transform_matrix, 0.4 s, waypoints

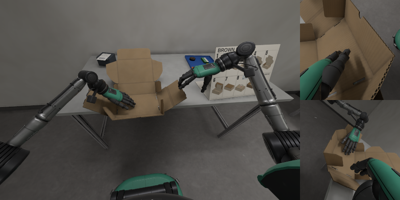R 481 -271 945, 4 17 -99, 17 97 17, 96, tips 15 -12 123, 21 106 124, 4 107 125, -13 107 121, -28 105 102. L 508 127 813, -1 22 -98, -12 97 22, 30, tips 55 -104 74, 27 -143 97, 4 -154 102, -17 -144 98, -40 -122 85. Base. Head -8 40. Camera 144 -11 1272, 66 -10 -75, -13 -99 2
right matrix: -0.985 0.170 0.036 0.481 0.173 0.970 0.169 -0.271 -0.006 0.172 -0.985 0.945; gripper: 0.096; thumb: 0.015 -0.012 0.123; index: 0.021 0.106 0.124; middle: 0.004 0.107 0.125; ring: -0.013 0.107 0.121; little: -0.028 0.105 0.102
left matrix: -0.992 -0.124 -0.012 0.508 -0.123 0.968 0.219 0.127 -0.015 0.218 -0.976 0.813; gripper: 0.030; thumb: 0.055 -0.104 0.074; index: 0.027 -0.143 0.097; middle: 0.004 -0.154 0.102; ring: -0.017 -0.144 0.098; little: -0.040 -0.122 0.085
base: 0.000 0.000 0.000
head: -0.133 0.700

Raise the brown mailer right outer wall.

right matrix: -0.987 0.157 0.031 0.496 0.160 0.973 0.167 -0.255 -0.004 0.170 -0.985 0.942; gripper: 0.087; thumb: 0.015 0.000 0.124; index: 0.021 0.098 0.125; middle: 0.004 0.098 0.125; ring: -0.013 0.097 0.121; little: -0.028 0.099 0.105
left matrix: -0.993 -0.121 -0.012 0.510 -0.121 0.968 0.218 0.127 -0.015 0.218 -0.976 0.812; gripper: 0.010; index: 0.027 -0.144 0.097; middle: 0.000 -0.134 0.119; ring: -0.018 -0.144 0.098; little: -0.040 -0.123 0.085
